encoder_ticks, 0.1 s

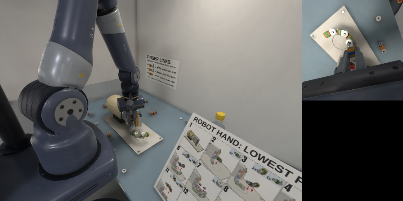R joints -17 32 123 0 25 125, 328 83 116, 0 0 -100, -95 31 0, 15. Torso joints 577. Base. Camera 37 -369 500, 60 66 -46, 75 -66 3
1854,2410,3453,2048,2328,3475,15,577,0,0,2048

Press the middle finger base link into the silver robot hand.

1854,2422,3453,2047,2316,3469,0,577,0,0,2048
